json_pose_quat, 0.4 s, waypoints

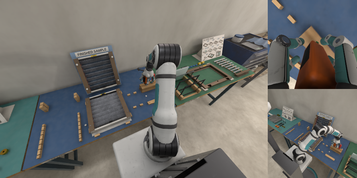R 603 -241 143, 5 5 -100, -10 -99 -5, 76, tips 0 -45 146, 44 -14 146, 28 37 146, -27 37 147, -43 -14 147. Base. Camera 14 154 846, 59 -26 -77, -40 -92 0
{"arm": {"position": [0.603, -0.241, 0.143], "rotation": [0.024, -0.998, 0.053, -0.024], "gripper": 0.076, "thumb": [0.000, -0.045, 0.146], "index": [0.044, -0.014, 0.146], "middle": [0.028, 0.037, 0.146], "ring": [-0.027, 0.037, 0.147], "little": [-0.043, -0.014, 0.147]}, "base": [0.000, 0.000, 0.000]}

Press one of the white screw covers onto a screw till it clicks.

{"arm": {"position": [0.624, -0.232, 0.268], "index": [0.043, -0.014, 0.146], "middle": [0.028, 0.038, 0.146], "little": [-0.043, -0.013, 0.146]}}
